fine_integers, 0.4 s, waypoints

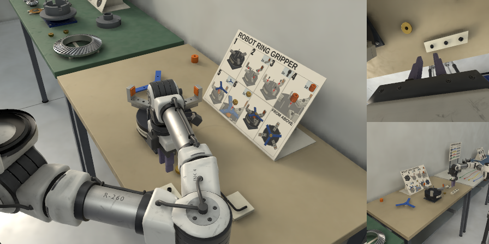R 596 75 116, 1 0 -100, -2 -100 0, 28. Base. Camera 276 -556 796, 41 68 -61, 86 -51 1
59596,7459,11594,31371,-331,80,2766,0,0,0

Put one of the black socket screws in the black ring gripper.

59528,5899,3217,31394,113,107,2766,11,-9,1
